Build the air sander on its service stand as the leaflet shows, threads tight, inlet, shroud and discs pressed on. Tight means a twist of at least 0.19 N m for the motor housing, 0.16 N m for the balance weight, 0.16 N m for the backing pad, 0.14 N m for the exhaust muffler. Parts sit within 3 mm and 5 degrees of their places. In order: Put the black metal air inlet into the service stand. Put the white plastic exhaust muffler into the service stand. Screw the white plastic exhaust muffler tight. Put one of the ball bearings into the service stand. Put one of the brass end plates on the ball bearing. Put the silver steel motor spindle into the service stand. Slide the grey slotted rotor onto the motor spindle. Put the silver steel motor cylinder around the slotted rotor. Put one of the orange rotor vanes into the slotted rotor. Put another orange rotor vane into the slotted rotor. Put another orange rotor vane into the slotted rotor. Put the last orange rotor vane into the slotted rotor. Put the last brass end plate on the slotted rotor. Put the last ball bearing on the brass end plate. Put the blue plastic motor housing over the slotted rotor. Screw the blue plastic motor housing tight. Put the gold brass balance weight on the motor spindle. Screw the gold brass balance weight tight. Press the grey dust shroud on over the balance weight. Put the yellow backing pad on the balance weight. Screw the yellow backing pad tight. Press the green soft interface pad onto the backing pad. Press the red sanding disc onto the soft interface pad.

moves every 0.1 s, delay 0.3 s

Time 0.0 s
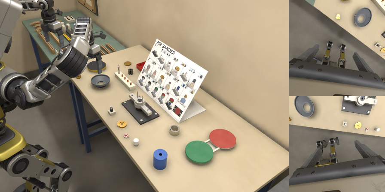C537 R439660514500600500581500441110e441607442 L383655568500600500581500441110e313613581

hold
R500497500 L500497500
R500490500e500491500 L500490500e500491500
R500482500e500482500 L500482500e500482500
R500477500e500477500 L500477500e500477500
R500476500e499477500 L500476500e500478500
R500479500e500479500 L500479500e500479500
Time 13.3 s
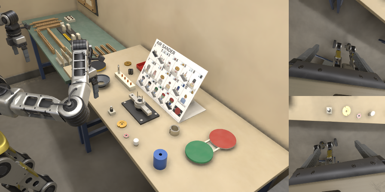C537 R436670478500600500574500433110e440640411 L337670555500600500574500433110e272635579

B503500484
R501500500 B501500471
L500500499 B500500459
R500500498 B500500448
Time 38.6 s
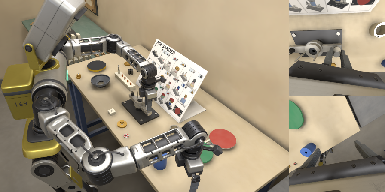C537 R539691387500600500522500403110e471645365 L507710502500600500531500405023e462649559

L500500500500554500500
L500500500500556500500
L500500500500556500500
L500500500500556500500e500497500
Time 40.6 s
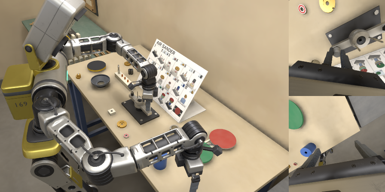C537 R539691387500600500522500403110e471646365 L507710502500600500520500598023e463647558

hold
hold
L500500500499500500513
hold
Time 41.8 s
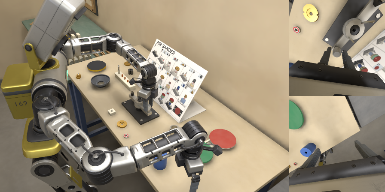C537 R539691387500600500522500403110e471645365 L507710502500600499546500589036e462647558

L500500500500445500500e500500500
L500500500500444500500
L500500500500444500500
L500501500500445501500e500500500
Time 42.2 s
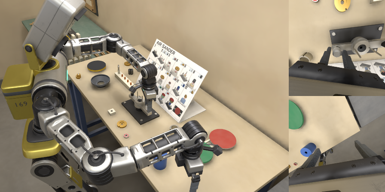C537 R539690387500600500522500403110e472646365 L507710502500600499467501594036e462647558

L500500500500445501500
L500499500500445500500
L500500500500445500500e500500500
L500500500500445501500
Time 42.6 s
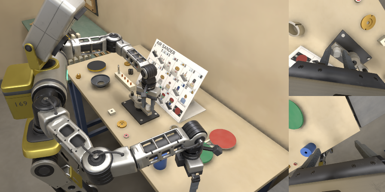C537 R539691387500600500522500403110e471645365 L507710502500600499408500540036e462647559

L500500500500444501500
L500500500500444500500e501499499
L500500500500445500500
L500500500500445500500
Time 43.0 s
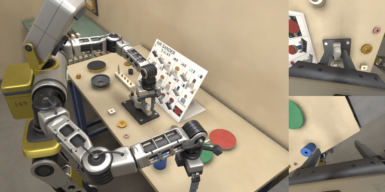C537 R539690387500600500522500403110e471645365 L507710502500600499408500460036e462647559

L500500500500445501500
L500500500500445501500e501500498
L500500500500445500500
L500500500500444500500
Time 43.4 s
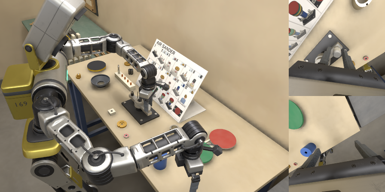C537 R539691387500600500522500403110e471646365 L507710502500600500467500405036e462648559

L500500500500444500500e500502500
L500500500500445500500
L500500500500445500500e501499499
L500500500500445500500
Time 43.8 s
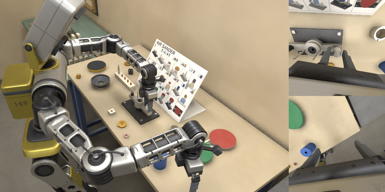C537 R539691387500600500522500403110e471645365 L507710502500600500548500412036e462649558

L500500500500445500500
L499500500500445500500
L500500500500448500500e500500500
L500500500500467500500
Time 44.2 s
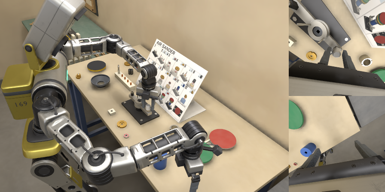C537 R539691387500600500522500403110e471645365 L507710502500600500597500474036e462649558

L500500500500488500500
hold
hold
L500500500500500500464
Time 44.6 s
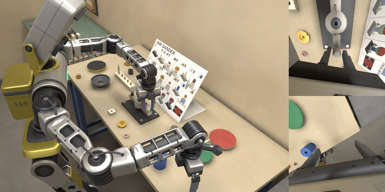C537 R539691387500600500522500403110e471645365 L507710502500600500594500534036e462649558

hold
hold
hold
L500500500500504500500
L500500500500523500500
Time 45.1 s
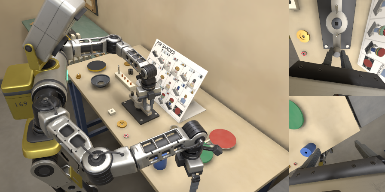C537 R539691387500600500522500403110e471645365 L507710502500600500594500534024e462649558

L500500500500544500500
L500500500500554500500e501497499
L500500500500555500500
L500500500500555500500
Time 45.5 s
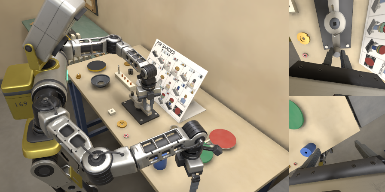C537 R539691387500600500522500403110e472645365 L507710502500600500599500512023e462650558

L500500500500555500500
L500500500500555500500e500498500
L500500500500556500500
L500500500500556500500
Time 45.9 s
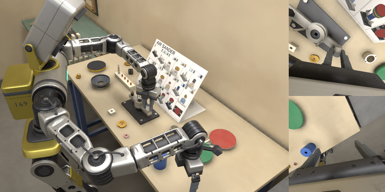C537 R539691387500600500522500403110e472646365 L507710502500600500583500444023e462649558

L500500500500555500500e501497499
L500500500500555500500
L500500500500555500500
L500500500500555500500e500498500
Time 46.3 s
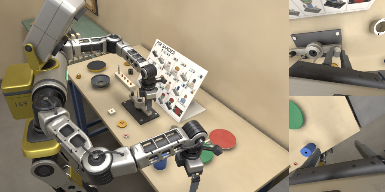C537 R539691387500600500522500403110e471645365 L507710502500600500514500401023e462649558

L500500500500556500500
L500500500500556500500
L500500500499555500500
L500500500499555500500e499498502
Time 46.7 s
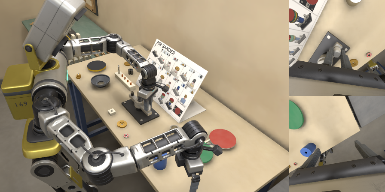C537 R539690387500600500522500403110e471646365 L507710502500600500438500422023e462648558

L500500500500556500500
L500500500500556500500
L500500500499555500500e500499500
L500500500500555500500
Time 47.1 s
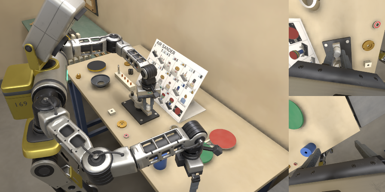C537 R539691387500600500522500403110e471646365 L507710502500600500400500503023e462647558

L500500500500555500500
L500500500499555500500
L500500500499556500500e500497501
L500500500500556500500
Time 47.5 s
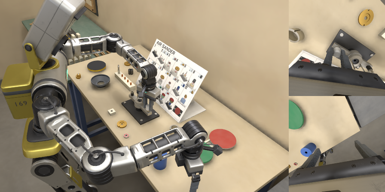C537 R539690387500600500522500403110e471645365 L507710502500600500427500568023e462647558

L500500500500555500500
L500500500499555500500
L500500500499552500500e501498499
L500500500500533500500
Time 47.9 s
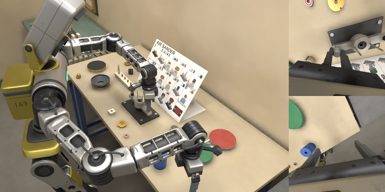C537 R539691387500600500522500403110e472646365 L507711502500600500511500599023e462647558

hold
hold
hold
L500500500499500500513
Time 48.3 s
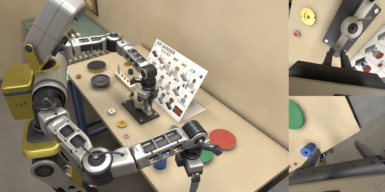C537 R539690387500600500522500403110e471646365 L507711502500600500564500577023e463646558

hold
L500500500500500500500
hold
L500500500500488500500
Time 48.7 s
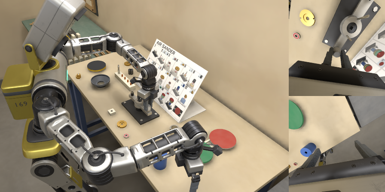C537 R539691387500600500522500403110e472646365 L507711502500600500565500576037e462646558

L500500500500466500500
L500500500500450500500
L500500500500445500500e500500500
L500500500500445501500
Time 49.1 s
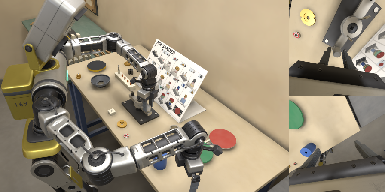C537 R539691387500600500522500403110e472646365 L507711502500600500560500580036e462647558

L500500500500445501500
L500501500500445500500e500500500
L500500500500445500500
L500500500500445500500
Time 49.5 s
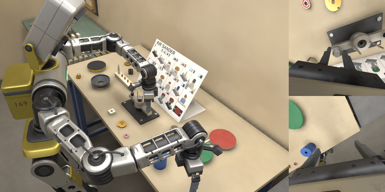C537 R539690387500600500522500403110e471645365 L507710502500600499476501597036e462648558

L500500500500444501500e500500500
L500500500500444501500
L500500500500445500500
L500500500500445500500e500501500
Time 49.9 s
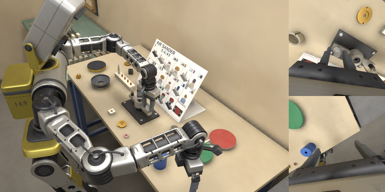C537 R539691387500600500522500403110e471645365 L507711502500600499418501558036e462648559

L500500500500445501500
L500500500500445501500e500499500
L500500500500445500500
L500499500501445500500
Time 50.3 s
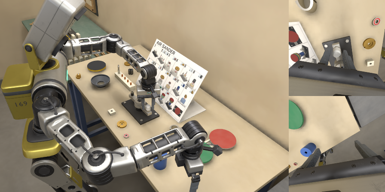C537 R539690387500600500522500403110e471645365 L507711502500600499402500479036e462648559

L500500500500444501500e501500498
L500500500500444500500
L500500500500445500500
L500501500500445500500
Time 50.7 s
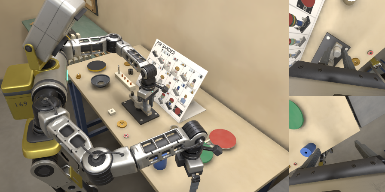C537 R539691387500600500522500403110e471646365 L507710502500600500448500414036e462648558

L500500500500445500500e501500499
L500500500500445500500
L500500500500445500500
L500500500500444500500e500499500
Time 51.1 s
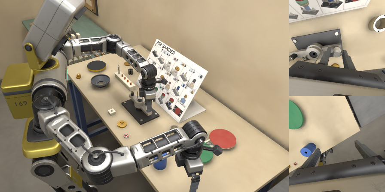C537 R539691387500600500522500403110e471645365 L507711502500600500538500407036e462649558

L500500500500444500500
L500499500500445500500
L500500500499445500500
L500500500500457500500
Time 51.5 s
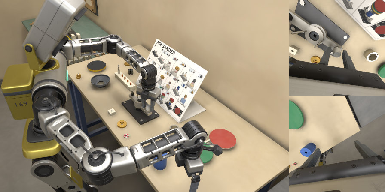C537 R539690387500600500522500403110e472646365 L507711502500600500590500455036e462649558

L500500500500479500500e500498500
L500500500
hold
hold
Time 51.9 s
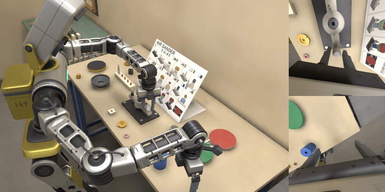C537 R539690387500600500522500403110e472645365 L507710502500600500595500532036e462650558

L500500500500500500463
hold
hold
hold
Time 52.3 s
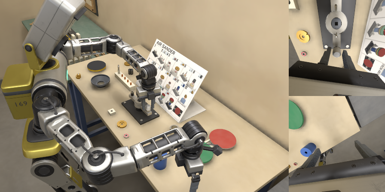C537 R539691387500600500522500403110e471645365 L507711502500600500594500533036e462649559

L500500500500512500500
L500500500500534500500
L500500500500550500500
L500500500500555500500e501497499
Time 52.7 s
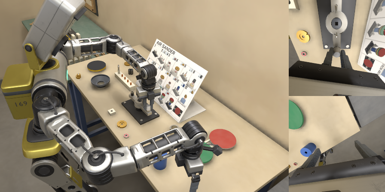C537 R539691387500600500522500403110e471645365 L507710502500600500595500532023e462649559

L500500500500555500500
L500500500500555500500
L500500500500555500500
L500500500500555500500e500497500
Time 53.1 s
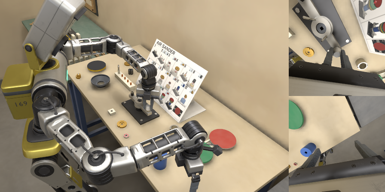C537 R539691387500600500522500403110e471645365 L507711502500600500592500461023e462649558

L500500500500556500500
L500500500500556500500
L500500500500555500500e500499500
L500500500500555499500
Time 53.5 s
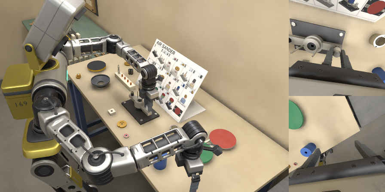C537 R539690387500600500522500403110e471645365 L507711502500600500544500410023e462649558

L500500500499555499500
L500500500499555500500e499497502
L500500500500556500500
L500500500500556500500
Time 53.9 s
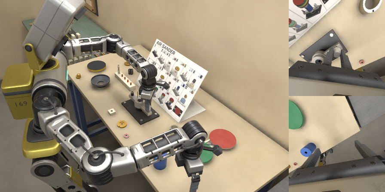C537 R539691387500600500522500403110e471645365 L507711502500600500464500407023e462648558

L500500500499555500500
L500500500499555500500e499498502
L500500500500555500500
L500500500500555500500
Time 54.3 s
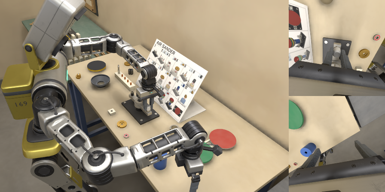C537 R539691387500600500522500403110e471645365 L507711502500600500407500463023e462648558

L500500500499556500500e500500500
L500500500499556500500
L500500500500555500500
L500500500500555500500e500499500
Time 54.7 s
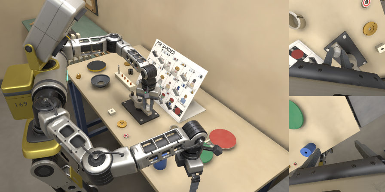C537 R539691387500600500522500403110e472646365 L507711502500600500409500542023e462648558

L500500500499555500500
L500500500499555500500
L500500500499556500500e501498499
L500500500499556500500
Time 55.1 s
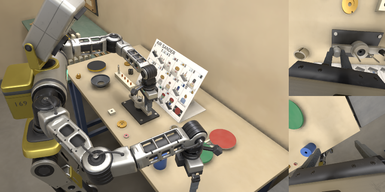C537 R539691387500600500522500403110e471645365 L507711502500600500470500595023e462647558

L500500500499543500500
L500500500500521500500
hold
hold
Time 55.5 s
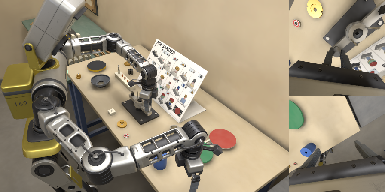C537 R539690387500600500522500403110e471645365 L507711502500600500550500587023e462647558

L500500500499500500513
hold
hold
hold
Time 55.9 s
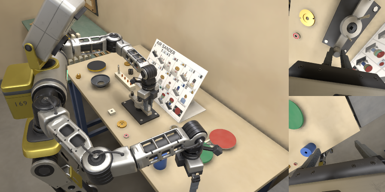C537 R539691387500600500522500403110e471645365 L507711502500600500565500576023e462647558

L500500500500496500500
L500500500500477500500
L500500500500457500500e501498499
L500501500500447501500
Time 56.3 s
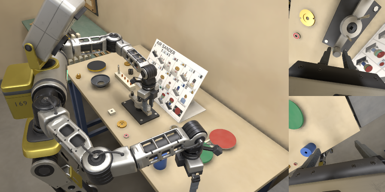C537 R539691387500600500522500403110e471645365 L507711502500600499565500576036e462647558

L500500500500445501500
L500499500500444500500
L500500500501444500500e500497500
L500501500500445501500
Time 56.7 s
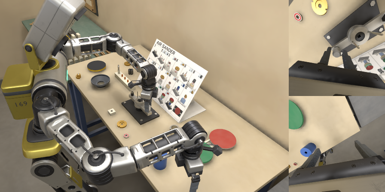C537 R539691387500600500522500403110e471646365 L507711502500600499517501598036e462647558

L501500500500445500500
L500499500500445500500
L500500500500445500500e500499500
L500500500500444501500
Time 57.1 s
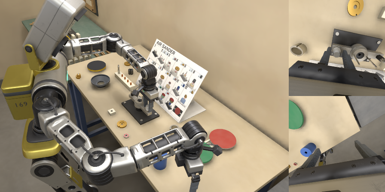C537 R539691387500600500522500403110e472646365 L507711502500600499439500580036e462647558

L500500500500444501500
L500501500500445500500
L500500500500445500500e501499499
L500500500500445500500
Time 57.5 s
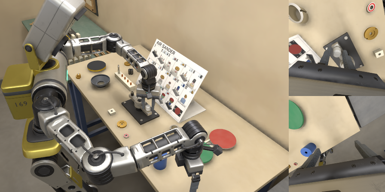C537 R539690387500600500522500403110e472645365 L507711502500600499400500499036e462648558

L500500500500445500500
L500500500500445501500
L500500500500445501500e501499498
L500500500500445500500
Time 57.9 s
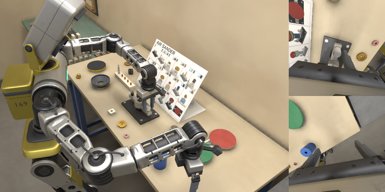C537 R539691387500600500522500403110e472646365 L507711502501600499425500434036e462648558

L500500500500444500500
L499500500500444500500
L500500500500445500500e501500499
L500500500500445500500
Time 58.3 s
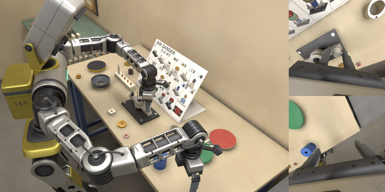C537 R539690387500600500522500403110e471645365 L507711502500600500497500400036e462648558

L500500500500445500500
L500500500500445500500e500499500
L500500500500445500500
L500499500500444500500
